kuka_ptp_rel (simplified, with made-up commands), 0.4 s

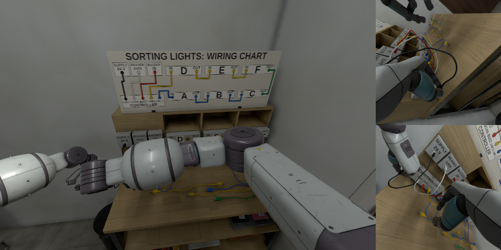R joints 95 0 -98 101 39 -110 95, 580 213 170, 12 -30 -95, 99 -4 14, 11, tips 22 36 153, 23 80 155, 8 55 93. L joints 74 67 -78 90 112 -38 -90, 722 400 70, 47 5 -88, -12 99 0, 0, tips 22 -45 153, 24 -72 155, 8 -56 78. Torso joints 539. Base. Head 0 29. Camera 157 0 695, 88 0 -48, 0 -100 0

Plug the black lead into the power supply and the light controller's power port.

R: PTP_REL {A1 -3.81, A2 -0.63, A3 -1.18, A4 -3.84, A5 -2.42, A6 -1.69, A7 7.36}
R: GRIP(11.3)
L: PTP_REL {A1 1.49, A2 -1.32, A3 -2.46, A4 -0.36, A5 -0.45, A6 1.28, A7 1.05}
